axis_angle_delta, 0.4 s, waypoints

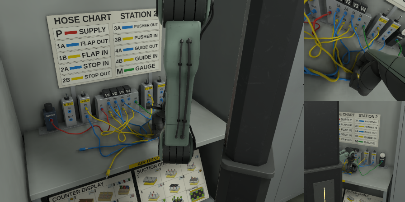R 255 -353 8, 5 26 -96, 47 -86 -21, 0, tips 22 45 129, 25 66 131, 8 53 82, -14 50 73. Base. Camera -57 642 733, 28 -84 -46, -95 -32 0

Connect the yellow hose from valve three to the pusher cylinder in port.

position: -3.6 -2.1 2.0; rotation: -0.40 -0.25 0.89 7.4; thumb: 0.1 0.9 -0.4; index: 0.2 -1.0 -0.6; middle: 0.0 0.0 -0.2; ring: 0.0 0.1 -0.2
base: 0.0 0.0 0.0
